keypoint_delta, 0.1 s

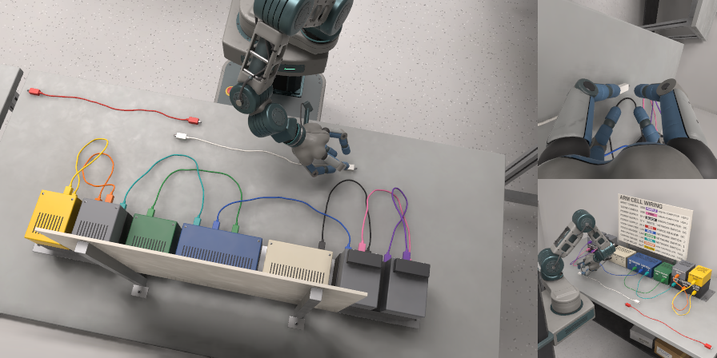R 196 1190 481, 72 69 -9, 40 -51 -76, 39, tips 0 -29 158, 29 0 157, 0 29 158, -30 0 158. Base. Camera 1248, 1 94 34, 100 -1 0

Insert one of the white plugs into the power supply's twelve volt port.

R511505500502498496498503503i500500500m500500500r500500500 B500500500
